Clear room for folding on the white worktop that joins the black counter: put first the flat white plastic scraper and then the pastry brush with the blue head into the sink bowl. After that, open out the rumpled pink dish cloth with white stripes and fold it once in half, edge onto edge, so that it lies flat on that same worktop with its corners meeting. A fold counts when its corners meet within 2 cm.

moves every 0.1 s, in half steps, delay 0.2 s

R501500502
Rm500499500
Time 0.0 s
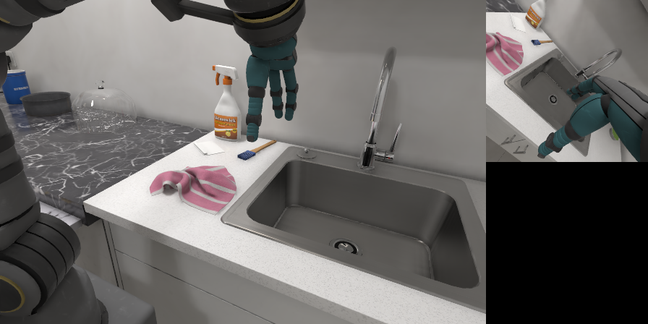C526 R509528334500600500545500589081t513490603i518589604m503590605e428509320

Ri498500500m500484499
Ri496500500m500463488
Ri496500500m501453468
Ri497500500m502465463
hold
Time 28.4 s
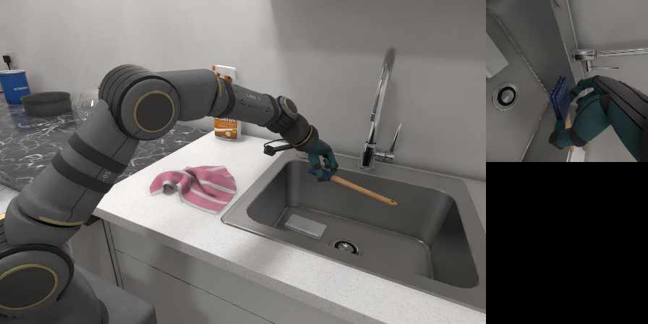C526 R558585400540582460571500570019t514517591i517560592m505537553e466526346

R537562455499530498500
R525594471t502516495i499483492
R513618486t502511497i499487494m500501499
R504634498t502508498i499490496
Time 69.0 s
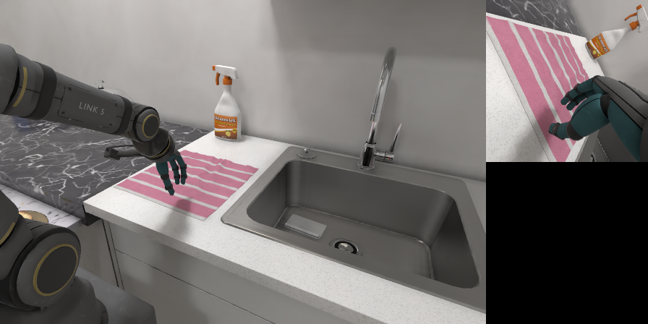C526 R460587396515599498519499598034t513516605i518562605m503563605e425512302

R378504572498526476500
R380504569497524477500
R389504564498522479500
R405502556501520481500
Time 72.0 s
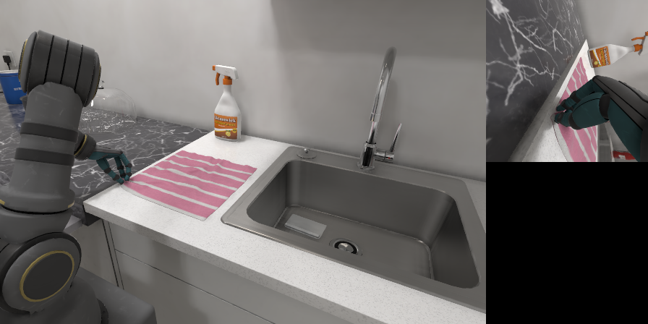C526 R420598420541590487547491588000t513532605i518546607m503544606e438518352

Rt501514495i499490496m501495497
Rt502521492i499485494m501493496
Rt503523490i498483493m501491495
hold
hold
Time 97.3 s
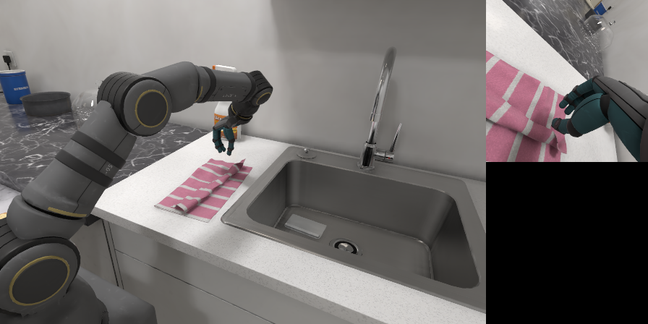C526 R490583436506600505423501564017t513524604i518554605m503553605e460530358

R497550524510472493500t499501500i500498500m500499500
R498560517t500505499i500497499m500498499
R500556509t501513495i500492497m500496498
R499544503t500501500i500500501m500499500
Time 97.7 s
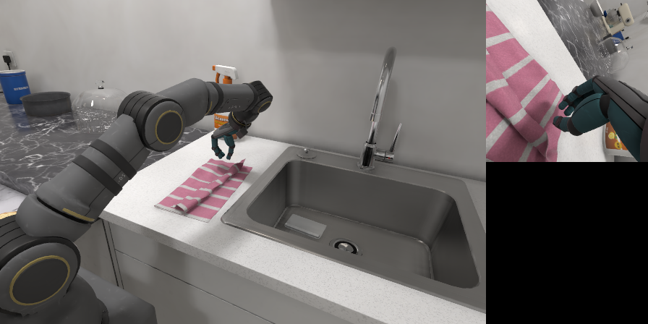C526 R489591442509599515410502543012t513527604i518551605m503551605e463539364

R500524500t500505499i500497500m500499500
Rt501508497i500495498m500497499
Rt500495502i500503501m500503501
R502500499
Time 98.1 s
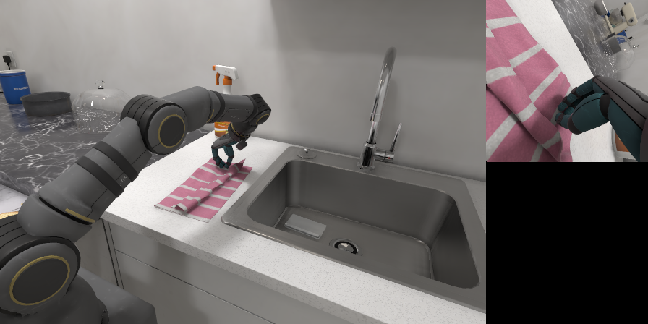C526 R489598443509598515409502542002t513533602i518548604m503549604e464540365

Rt499491503
Rt499495501i500503500
R502500499t500492500i500507500m500507500
R505500497t500487500i500512500m500512500
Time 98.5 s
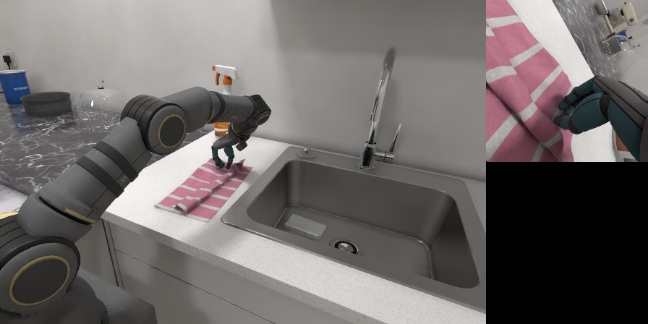C526 R489598443509598515409502542011t513528604i518551605m503552605e464540365

R507500496t500483500i500516500m500516500
R509498495t500482500i500520500m500517500
R509498495t500482500i500524499m500518500
R510500497t500482500i500527496m500518500
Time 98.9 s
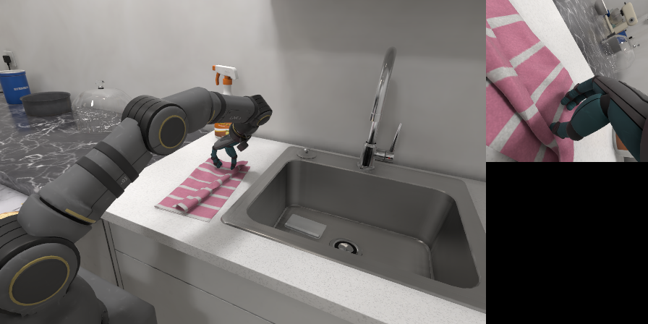C526 R490598442509598515409502542039t513514605i518565605m503566605e464541365

R510500497i500511499m500513500
R510500497t500492499
R509498495i500496502
R509498495t500499500
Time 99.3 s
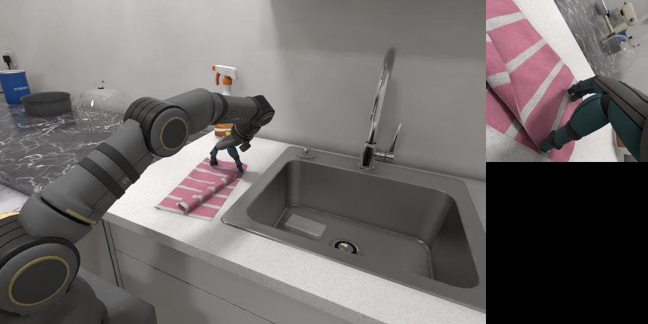C526 R491598442509598515409502542081t512494605i518590604m503585606e465541364

R509498495
R509498495
R509500495
R509500495
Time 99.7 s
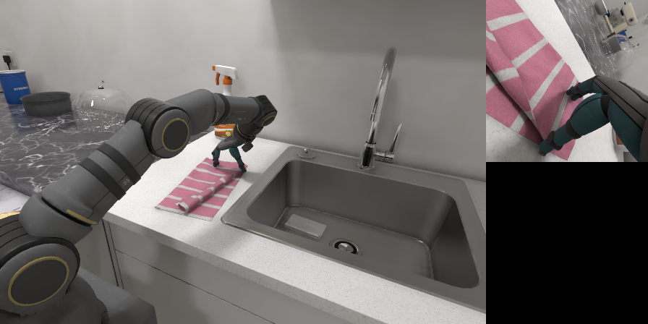C526 R493598441509598515409502542081t512492604i518587605m503587606e466542364

R509500495
R509498495
R507498496
R507500496
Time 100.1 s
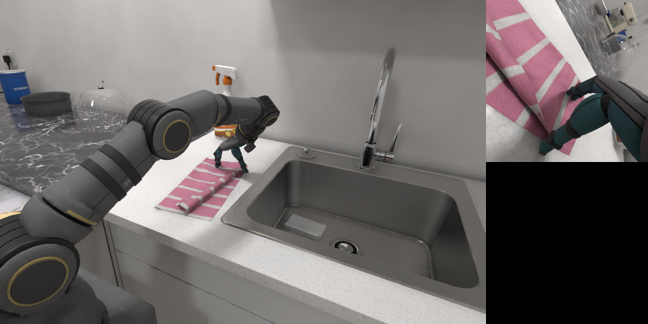C526 R494598440509598515409502542081t512492604i518587605m503587606e466542364

R509500495
R510500497
R510498497
R509498495
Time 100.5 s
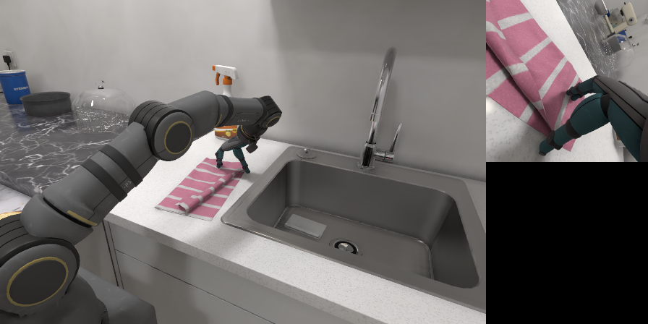C526 R496598440509598515409502542081t512492604i518587605m503587606e467543364

R507498496
hold
hold
hold
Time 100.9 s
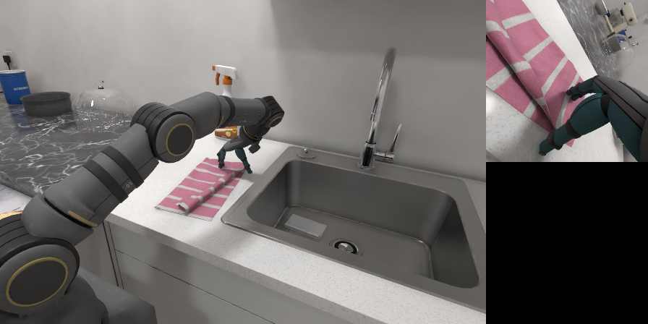C526 R497598439509598515409502542081t512492604i518587605m503587606e468544364

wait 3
R499498498
hold
hold
R500500500
hold
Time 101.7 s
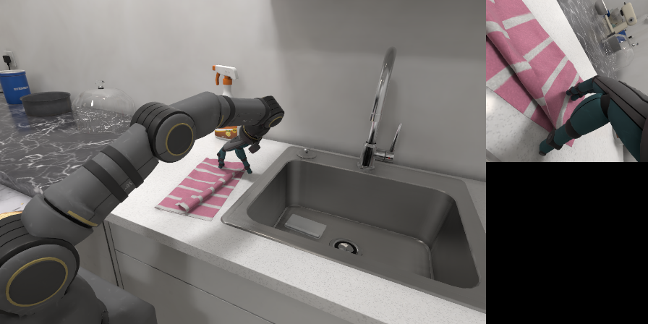C526 R497598439509598515409502542081t512492604i518587605m503587606e468543364

R500498500t500501500i500499500m500499499
R500484500t500507500i500493500m500493499
R499464498t500511500i500488500m500488500
R493448490i500488500m500487501
R482440480t500507499i500489500m500488500
R471452468496498502500t500505499i500488500m500488500
R462472459495496503500t500509500i500488500m500488500
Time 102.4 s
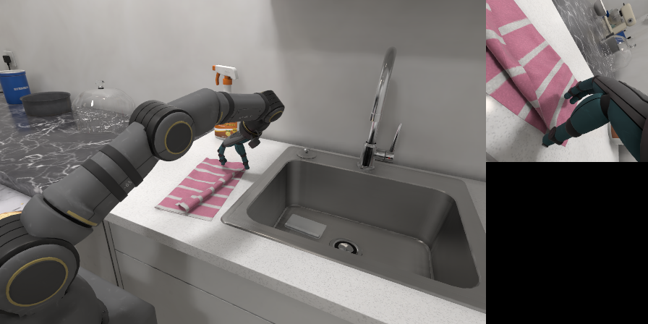C526 R496593439509598515409502542060t513503606i518575605m503576605e467542363

R457490453493496504500t500511500i500488500m500488500e466444471
R455496449493498504500t500510500i500488500m500488500
R453498450493498504500t500510500i500489500m500489500
R455498449493498504500t500511500i500494500m500494500
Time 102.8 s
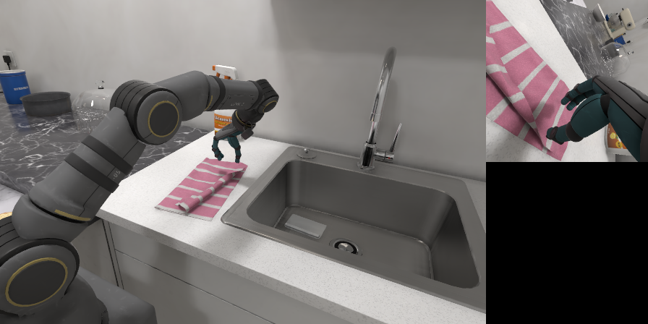C526 R490587432508599513409502541037t512511605i518561606m503561605e463532358

R455500449493496504500t500512500i500496500m500496500
R455500449493496504500t501504499i500495499m500497499
R455500449493498504500t500501500i500499500m500499500
R456498451493498504500t500502499i500499499m500499499
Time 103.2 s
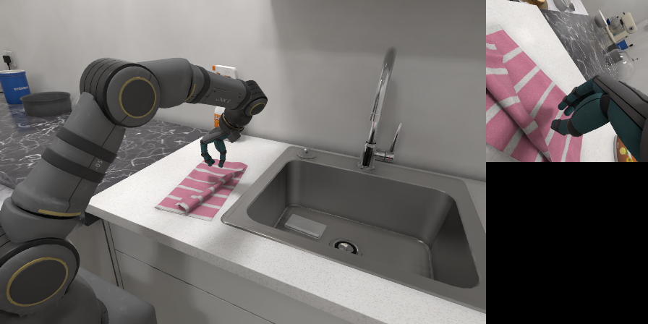C526 R482587423506599510408502540015t512524605i518551606m503551606e456524352

R456498451492498502500t501511497i500495498m500497499
R456498451494496501500t500504500i500501500m501500500
R453500450495496503500t500504499i500498500m500499500
R453500450493496504500t499496501i500503501m500502501
